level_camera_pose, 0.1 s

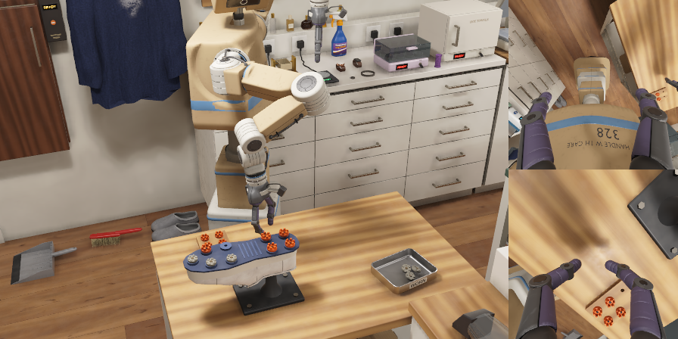R -7 990 1393, 14 99 -7, -49 0 -87, 36, tips 0 -26 146, 0 26 147. L 186 611 1838, 0 100 0, -14 0 -99, 126, tips 0 75 146, 0 -74 147. Base. Camera 1880, -2 50 87, 100 4 0
R498747598514599493451500413036t500500500i500500500 L546653710500600500486500401126t500500500i500500500 B500500500

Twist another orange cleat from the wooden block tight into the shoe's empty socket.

R489748599509599495452500413036t500499500
